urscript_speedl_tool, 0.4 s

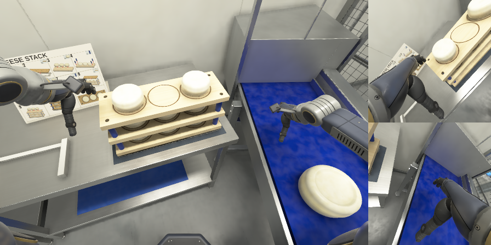R 376 569 436, 0 100 -2, 19 2 98, 96, tips 15 -31 112, 21 124 112, 4 124 114, -13 125 110, -29 120 89. L -285 379 338, 0 100 0, 0 0 -100, 96, tips 16 30 112, 21 -123 112, 4 -124 113, -12 -125 110, -29 -120 90. Base. Head 0 52. Camera 705, 0 78 62, 100 0 0

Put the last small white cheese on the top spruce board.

speedl(in_tool([0.000, 0.000, 0.000, 0.00, 0.00, 0.00]), a=5) # right
rq_move(0) # right
set_thumb([0.000, 0.000, 0.000]) # right
set_index([0.000, 0.000, 0.000]) # right
set_middle([0.000, 0.000, 0.000]) # right
set_ring([0.000, 0.000, 0.000]) # right
set_little([0.000, 0.000, 0.000]) # right
speedl(in_tool([-0.001, 0.001, 0.000, 0.00, 0.00, 0.00]), a=5) # left
rq_move(0) # left
set_thumb([0.000, 0.000, 0.000]) # left
set_index([0.000, 0.000, 0.000]) # left
set_middle([0.000, 0.000, 0.000]) # left
set_ring([0.000, 0.000, 0.000]) # left
set_little([0.000, 0.000, 0.000]) # left
set_base([-0.263, 0.153, -0.468])
set_head([0.00, 0.00])
